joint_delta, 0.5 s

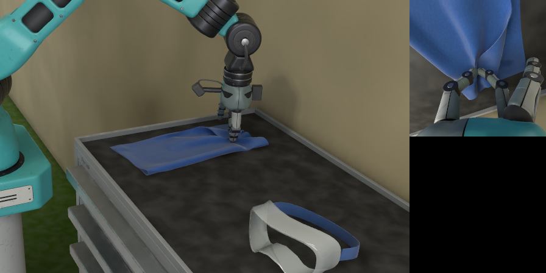R joints 27 38 90 -6 53 -89, 500 -223 977, 2 6 -100, 40 91 6, 0, tips 0 -7 122, 19 80 113, 0 5 124, -19 80 113. Camera -180 -1261 1528, 46 79 -41, 87 -49 5

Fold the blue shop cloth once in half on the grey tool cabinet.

R493493493499514509501t500505498i500496503m500490496r500496503
